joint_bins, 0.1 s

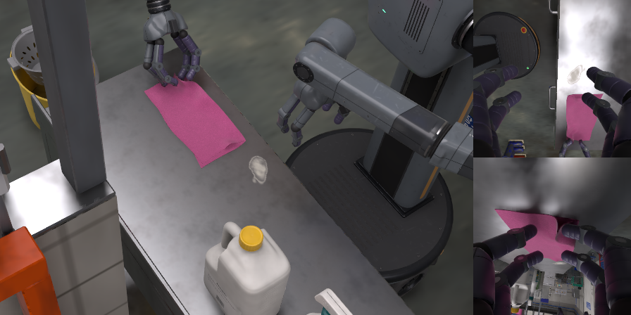R joints 68 87 -95 96 -48 57 -17, 535 -328 875, 11 64 -76, -99 0 -14, 34, tips 22 -30 173, 22 23 171, -22 23 172, -22 -24 172. L joints 99 48 -91 119 -82 92 71, 425 60 1040, 0 0 -100, 100 -2 0, 99, tips 22 59 176, 22 -59 176, -22 -59 176, -22 59 176. Torso joints 635. Camera 1271 787 2453, -37 -43 -82, -82 57 7

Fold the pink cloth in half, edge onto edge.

128 128 128 128 128 128 128 96 128 129 128 128 127 128 128 127 128 128 129 128 128 128 128 128 128 128 128 168 128 128 128 128 128 128 128 128 128 128 128 128 128
